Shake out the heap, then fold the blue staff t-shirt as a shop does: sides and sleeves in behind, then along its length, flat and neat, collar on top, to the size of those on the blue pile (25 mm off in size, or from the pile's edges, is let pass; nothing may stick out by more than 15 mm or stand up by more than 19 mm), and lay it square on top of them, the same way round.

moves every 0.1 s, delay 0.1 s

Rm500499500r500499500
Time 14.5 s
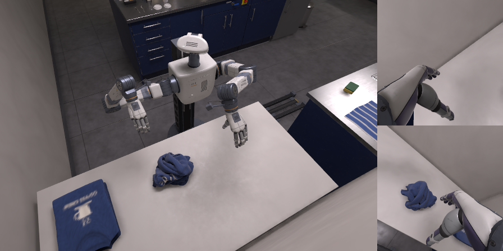C554 R442717411500600500546500411096t515488623i521606624m504606625r487607622l472604602e384732456 L552706382500600500454500589096t515512623i521394624m504394625r487393622l472396602e583687471

R499502496500502500500
R497504490500506500500t500501500i500499500m500499500l500499500
R496507485500510500500t500503501i500498501r500499500l500499501e502502497
R495509481500513500500t500509502i500495501m500497500e502503496
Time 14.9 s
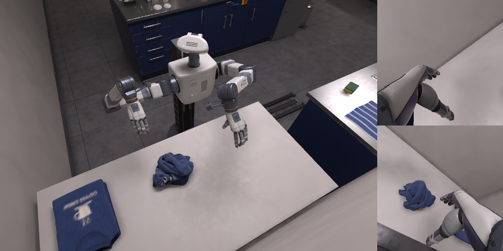C554 R441718409500600500541500409096t515489623i521605625m504605625r487606622l472603603e384732456 L552706382500600500454500589096t515512623i521394624m504394625r487393622l472396602e583687471

R494510478500514500500t500507502i500496501l500499501e502502496
R493510476500516500500t500503501i500498501r500499500
R493511475500517500500t500497499i500501500m500499500r500498500
R493513473499518500500t500497499m500499500r500499500
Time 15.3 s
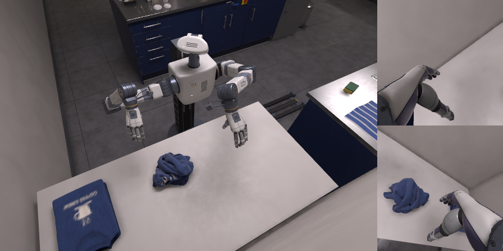C554 R439722400500600501522500402092t515495625i521601626m504603625r488604622l472603603e384733455 L552706382500600500454500589096t515512623i521394624m504394625r487393622l472396602e582687471

R492513472499518500500t500501500i500499500r500497500l500498501
R492513471500518501500t500508502i500495501m500497500r500496500l500497502
R492513471500519501500t500504501i500499500m500499500
R492513472500519500500t500508501i500497501m500498500r500497500l500498501
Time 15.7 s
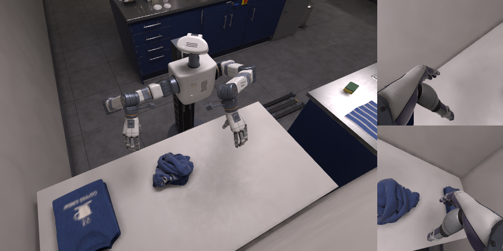C554 R436728388500600501497501400087t515498626i521598626m504601625r488600622l472600605e385731453 L552706382500600500454500589096t515512623i521394624m504394625r487393622l472396602e582687471

R493512473499518500500t500499500i500501500
R493512474499517500500t500508501i500495501m500496500r500498500l500499500
R493511476499516501500t500498499i500501499m500499500
R493511477500515500500t500511501i500495501m500496501r500499500
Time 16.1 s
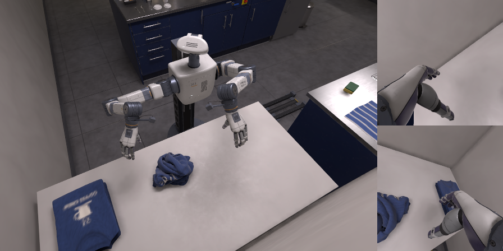C554 R433732377500600500472500404079t515503627i521596627m504598625r488598622l473596607e387729449 L552706382500600500454500589096t515512623i521394624m504394625r487393622l472396602e582687471

R495509480500513500500t500494499i500503499m500499500r500499500e505492491
R496507483500511500500t500505500i500496500m500495500l499503499e505492493
R497505489500508501500t500492498i500501499m500500499e504494495
R498503495t500503500i500499500m500498500e502498498
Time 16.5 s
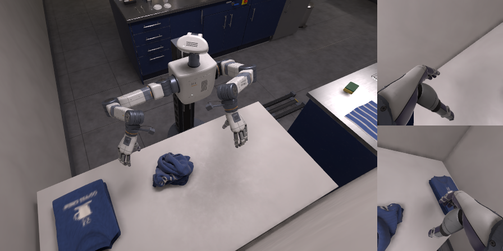C554 R431736370500600501455501410075t515505626i521594626m504594625r488597622l473595607e390726445 L552706382500600500454500589096t515512623i521394624m504394625r487393622l472396602e583686471

Rt500493499i500503499m500501500e501500501
Rt500496499i500501499m500501500
hold
hold
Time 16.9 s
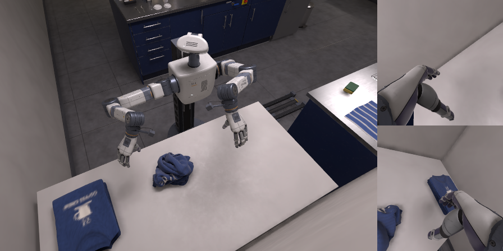C554 R431736369500600500454500411082t515499625i521596625m504595625r488597622l472597606e390725444 L552706382500600500454500589096t515512623i521394624m504394625r487393622l472396602e583686471

R505502500500496500500t500499500i500499500m500499500r500499500l500499500
R510505500500492500500t500504500i500496500m500498500r500498500l500498501
R514509500500489500500t500502500i500498500r500498500
R515512500499487500500t500506500i500496500m500498500r500497500l500498501
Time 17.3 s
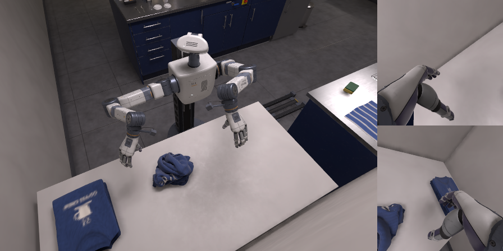C554 R433738369500600500460500408079t515500625i521593625m504594625r488595622l472596607e390726444 L552706382500600500454500589096t515512623i521394624m504394625r487393622l472396602e583686471

R516516501500485499500t500501499i500499500m500498500
R517519501500484499500t500505500i500495500m500498500r500497500l500498501
R517523500500484500500t500499500i500499500m500499500
R517527500500483500500t500501500i500499500r500497500l500497501
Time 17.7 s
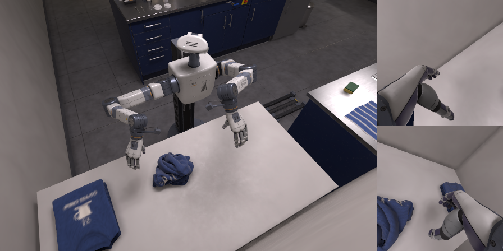C554 R440744369500600500480500402072t515504624i521590625m504592625r488592622l472593608e389727446 L552706382500600500454500589096t515512623i521394624m504394625r487393622l472396602e583686471

R515530500500482499500t500505500i500497500m500498500l500498501
R514533500499481499500t500503500i500497500m500495500r500497500l500497501e496514508 Le500500500
R512534500499482499500t500508500i500494500m500497500
R513536499499482500500t500501500i500499500m500497500r500497500
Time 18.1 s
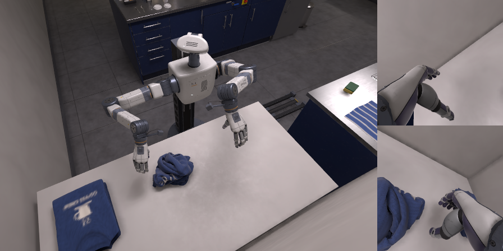C554 R446756369500600500504500400066t515507625i521587625m504589625r488589622l472590609e387731449 L552706382500600500454500589096t515512623i521394624m504394625r487393622l472396602e583686471

R511539499500486500500t500503500i500498500m500499500
R508538499500492500500t500498500i500501500m500498500l500499500
R506539499500496499500
R505539500m500498500
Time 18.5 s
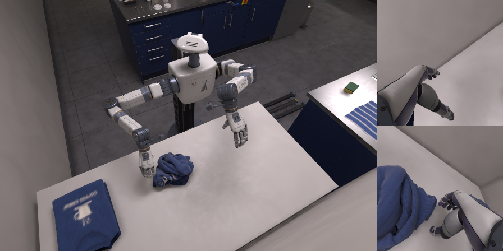C554 R450772369500600500521500402062t515509625i521585625m504587625r488587622l472588609e386734451 L552706382500600500454500589096t515512623i521394624m504394625r487393622l472396602e583686471

R504536499m500499500e501504500
R503532499e501504499
R502519499
R500508500
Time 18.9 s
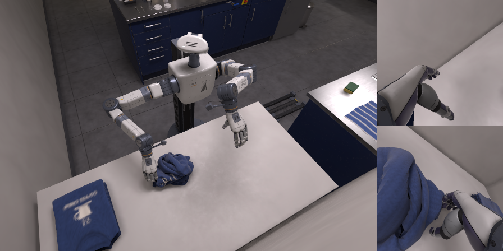C554 R451786369500600500522500402063t515508625i521586625m504586625r488587622l472588609e386735451 L552706382500600500454500589096t515512623i521394624m504394625r487393622l472396602e583687471

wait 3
Ri500499500
hold
R500502500
R500505500i500500501
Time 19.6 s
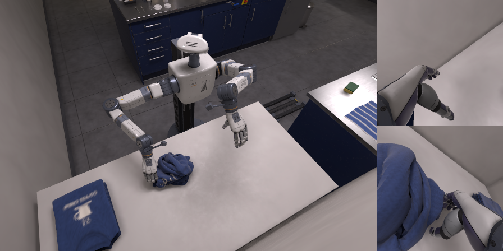C554 R451786369501600500522500402062t515508625i521585625m504586625r488587622l472588609e386736451 L552706382500600500454500589096t515512623i521394624m504394625r487393622l472396602e583686471

R500507500
R500506500
R500506500
R500507501500501501500
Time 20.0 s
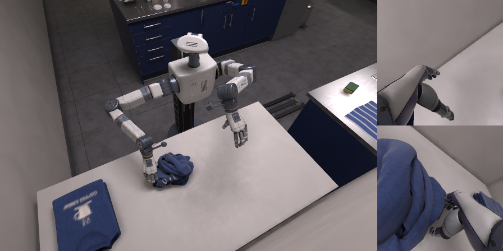C554 R451789369501600500522500402063t515508625i521586626m504586625r488587622l472588609e386736451 L552706382500600500454500589096t515512623i521394624m504394625r487393622l472396602e583686471

R500507501i500499499
R500507500
R500507500
R500507500
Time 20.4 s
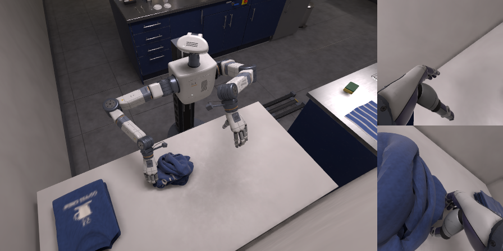C554 R451791369500600499521499402063t515508625i521586625m504586625r488587622l472588609e386735451 L552706382500600500454500589096t515512623i521394624m504394625r487393622l472396602e583686471

R500508500
R499509500
R499500500i501499501
hold
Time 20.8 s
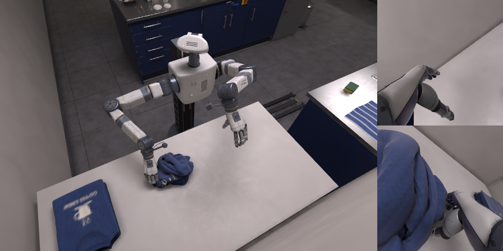C554 R451792368500600498521498402062t515508625i521585625m504585625r488587622l472588609e387735451 L552706383500600500454500589096t515512623i521394624m504394625r487393622l472396602e583686471

hold
R500502500
hold
hold
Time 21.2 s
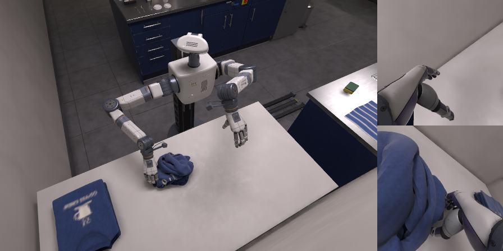C554 R451791369500600499521499402062t515508625i521585626m504585625r488587622l472588609e386735451 L552706383500600500454500589096t515512623i521394624m504394625r487393622l472396602e583687471

R500502500
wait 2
R500503500
Ri500500499
Rt500504500i500499500m500499500r500494500l500494500
Rt500515499i500493500m500496500
R500503501t501525497i500487500m500493500r500495500
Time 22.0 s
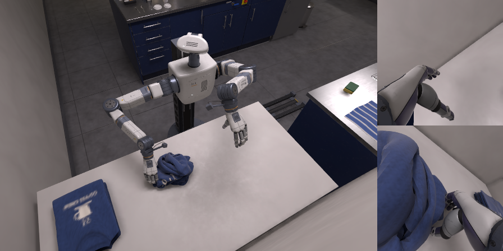C554 R451791368500600499521499402060t515510625i521585625m504585625r488583622l472584609e387735451 L552706383500600500454500589096t515512623i521394624m504394625r487393622l472396602e583686471

Rt501521496i500486499m500492499r500495500l500497500
Ri500488499m500491499r500492500l500493500
R499503500t500502500m500493500r500490500l500490500
Rt500499501m500496500r500494500l500493500
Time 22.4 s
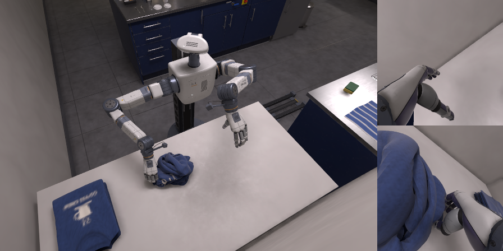C554 R451791369500600499521499402027t516532621i521573625m504575624r488575622l472577609e387735451 L552706383500600500454500589096t515512623i521394624m504394625r487393622l472396602e583686471

Rt499494502i500499500m500500501r499500500l500499500
Rt499489502i500504501m500504501r500505500l500505500
Rt499488502i500505501r500506500l500507500
Rt500490501i500505500m500504500
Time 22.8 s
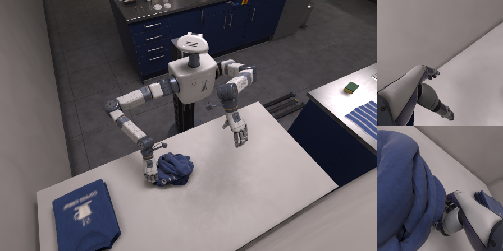C554 R451791369500600499521499402036t515523624i521573625m504574625r488575622l472576609e387735451 L552706383500600500454500589096t515512623i521394624m504394625r487393622l472396602e583686471

R500503500t500495500m500503500
Ri500504500m500503500
hold
Rt500505500i500500501m499500500r500495500l500494500
Rt501514499i500495500m500497500
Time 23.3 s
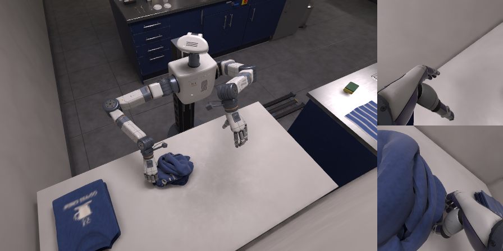C554 R451792369500600499521499402046t515516624i521576625m504578625r488577622l472580609e387735451 L552706383500600500454500589096t515512623i521394624m504394625r487393622l472396602e583686471

Rt502522496i500490499m500494499
R499504500t502522495i500488498m500492499r500497500l500497500
Rt501516495i500488498m500493499r500495500l500496500
R499503501t500506499i500491499m500495500r500494500l500495500
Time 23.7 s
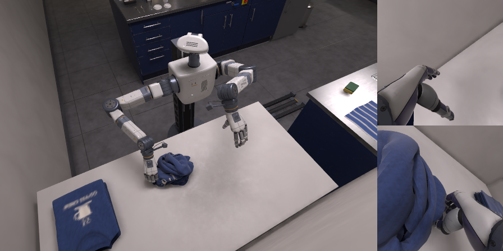C554 R451792368500600499521499402021t517535622i521570625m504572624r488572622l472573609e387735451 L552706382500600500454500589096t515512623i521394624m504394625r487393622l472396602e583686471

Rm500497500r500494500l500495500
Rt499499501m500498500r500496500l500495500
Rt500505499i500492499m500497500r500497500l500496500
R500504500m500497500r500497500l500497500
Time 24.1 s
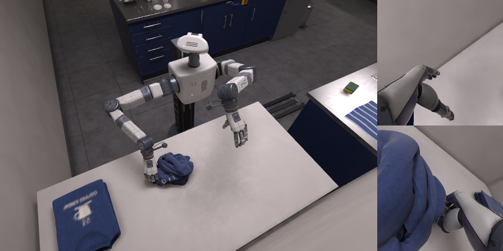C554 R451792369500600499521499402013t516538622i521566625m504566624r488565622l472567609e387735451 L552706383500600500454500589096t515512623i521394624m504394625r487393622l472396602e583686471

Rt501513495i499489497m500495499l500498500
Rt501515494i499488497m500494499r500497500l500497500
R499503501t502522489i499484494m500493498
Rt502521489i500483494m500494498r500498500l500498500
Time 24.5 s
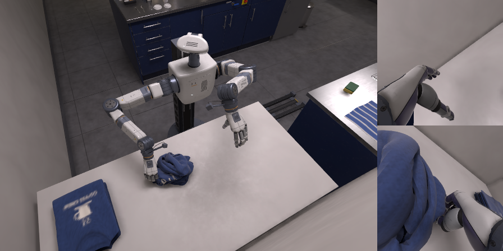C554 R452792368500600499521499402004t517543620i520562624m504561623r488561622l472563609e387735451 L552706383500600500454500589096t515512623i521394624m504394625r487393622l472396602e583686471

Rt502522489i500482494m501494498r500498500l500498500
Rr500498500l500498500
Rt503522488i499481493m500495498r500498500l500498500
Ri499480493m500494498r500497500l500498500
Rt502522488l500498500
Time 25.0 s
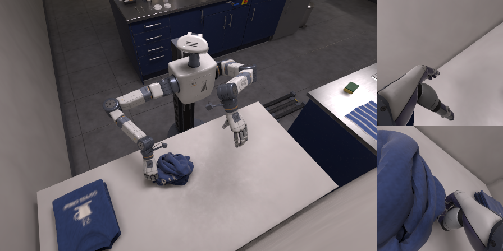C554 R451792368500600499521499402000t517546620i522562625m504558623r488558622l472560609e387735451 L552706383500600500454500589096t515512623i521394624m504394625r487393622l472396602e583686471

Rt502523487m500494498
Ri497480492m500493498r500499500l500498500
Rt503524487r500499500
Ri497480492
Ri498479492m501493497r500499500
Rr500498500l500499500
Rt503525486m501492497
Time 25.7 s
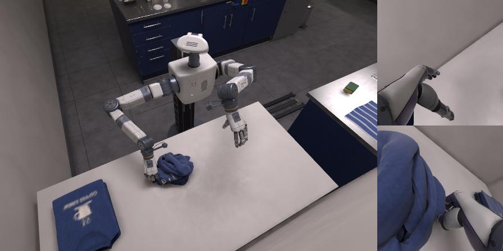C554 R452792369500600499521499402000t517546620i522561625m504557624r488555622l472557609e387735451 L552706383500600500454500589096t515512623i521394624m504394625r487393622l472396602e583686471

Ri497479491
Rt503525486l500499500
Ri497478491
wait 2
R499504500
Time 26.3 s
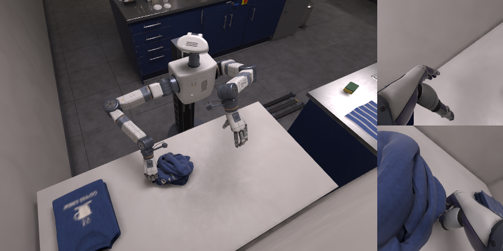C554 R452792369500600499521499402000t515546621i517561625m504556624r488553622l472555609e387735451 L552706383500600500454500589096t515512623i521394624m504394625r487393622l472396602e583686471

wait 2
R499495500 L506501504499501500500
R499487499 L512501509498502499500
R501478499501500500500 L518501514497503499500
R503473499 L520501517497504499500
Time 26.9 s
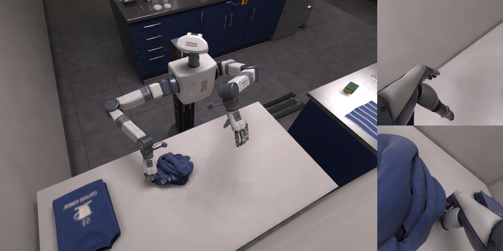C554 R451789368500600500521500402000t515546621i517561625m504556624r488553622l472555609e386735451 L554706384501600499455502589096t515512623i521394624m504394625r487393622l472396602e587686473

R504469499 L522502520496505499500
R504468499500499500500 L522502521496505498500
R505467499499498500500 L523503522496505498500
R506466499498497499500 L524503523495505498500
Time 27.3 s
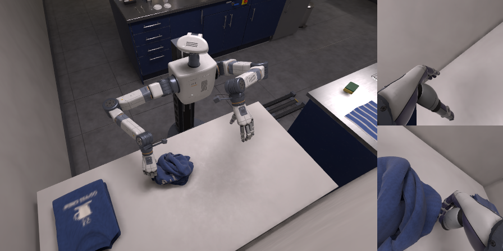C554 R453778368500600500522500402000t515546621i517561626m504556624r488553622l472555609e387734450 L563707392503600493461508592096t515512623i521394624m504394625r487393622l472396602e602687480

R508464499496495498500 L525504525495506498500
R509464500494493497500 L525504526495506498500
R511464501493492496500 L523504527494506498500
R513465501492491496500 L523505528492506498500
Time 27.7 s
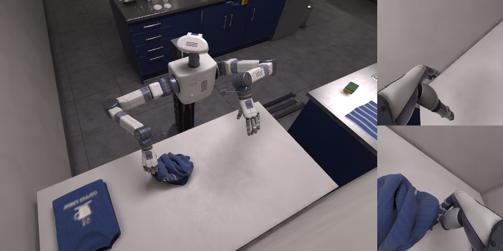C554 R456764368503600495528494404000t515546621i517561626m504556624r488553622l472555609e387733449 L573708401505599485468516594096t515512623i521394624m504394625r487393622l472396602e617689490

R517464501492491496500 L522505529490506499500
R519464501492492497500 L522506529490507499500
R521465501492492497500 L521506529490507499500
R522467502492492496500 L520507529490506498500
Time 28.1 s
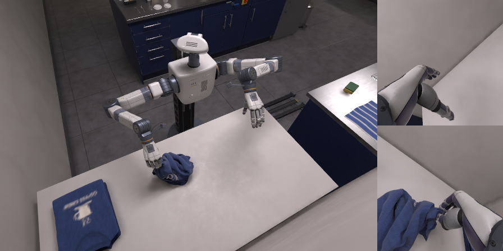C554 R462749368509598485539482410000t515546621i517561626m504556624r488553622l472555609e388732448 L581710412506596472477529593096t515512623i521394624m504394625r487393622l472396602e631695505

R524469502493492496500t504525486 L518507529490506498500
R524470502493492497500 L516507528490506499500
R524472502493493497500 L515507527491506499500
R524474502493493497500 L514507526491506499500
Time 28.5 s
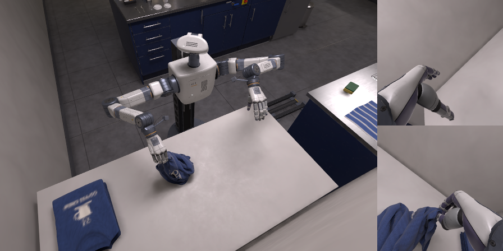C554 R472736369516596476547471417000t515546621i517561626m504556624r488553622l472555609e389726446 L588713424505590458486543589096t515512623i521394624m504394625r487393622l472396602e641704521

R523477502494494497500 L512507524492505499500
R522479501495494497500 L510506522493504499500
R520482501496495497500 L508506519494504499500
R517486501496496498500e505492494 L507505516495504499500
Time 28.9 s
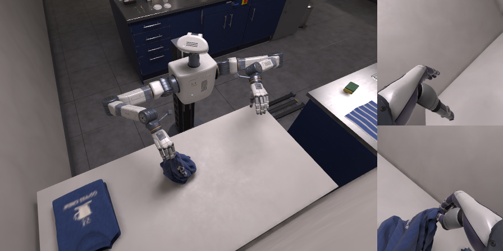C554 R481726369522593470553462424000t516547621i517561626m504556624r488553622l472555609e391720443 L593715433504585447493553584096t515512623i521394624m504394625r487393622l472396602e645713537

R510491501497497499500r500499500 L504504509
L501501503499501500500
R500499499500500499500
hold
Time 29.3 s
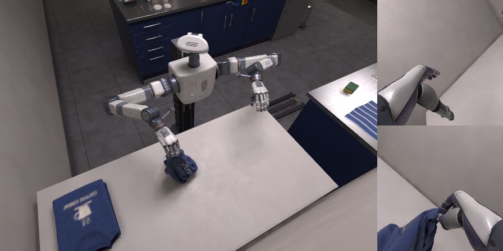C554 R486722370525591467556459428000t516547621i517561626m504556624r488553622l472555609e393718441 L595717438502582443497557582096t515512623i521394624m504394625r487393622l472396602e646716545

hold
L501500501
hold
L500500500
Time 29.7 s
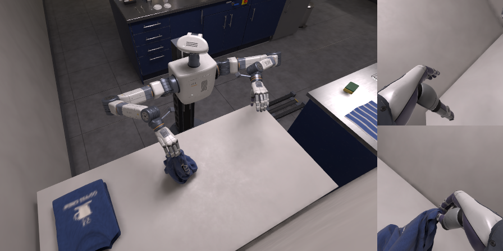C554 R486722369526591467555458428000t516547621i517561626m504556624r488552622l472555609e393718441 L595716437502582443497557582096t515512623i521394624m504394625r487393622l472396602e646716545

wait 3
R500498501 L500498500
R500495501e500495500 L500495500e500493501
R500490500e500490500 L500490500e500488501
R500486500e500485500 L500485501e500484501
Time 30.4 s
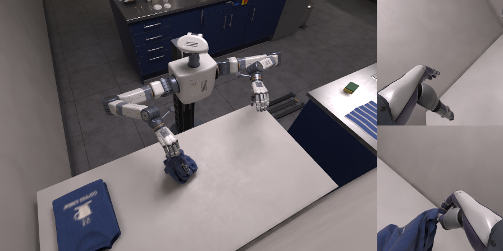C554 R486722370526591468555459428000t516547621i517561626m504556624r488552622l472555609e393717441 L595716437502582443497557582096t515512623i521394624m504394625r487393622l472396602e646715545

R500482500e500482500 L500482501e500481501
R500477500e500478500 L500478500e500478500
R500473500e501475500 L500474500e500476499
R500472500e501475499 L500472500e500475499
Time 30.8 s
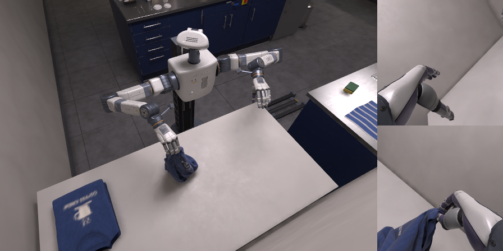C554 R486714369526591467555459428000t516547621i517561626m504556624r488552622l472555609e393710441 L595708438502582443497557582096t515512623i521394624m504394625r487393622l472396602e646708545

R500474500e501476499 L500474500e500476499
R500475500e500476500 L500475500e500476500
R500476500e500476500 L500477500e500477500
R500476500e500476500 L500477500e500477500
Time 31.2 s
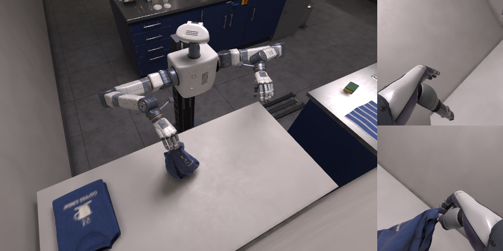C554 R486704369526591468555459428000t516547621i517561626m504556624r488552622l472555609e393700441 L595698438502582443497557582096t515512623i521394624m504394625r487393622l472396602e646698545

R500477500e500477500 L500477500e500477500
R500478500e500478500 L500479500e500478500
R500477500e500478500 L500478500e500478500
R500478500e500478500 L500478500e500478500
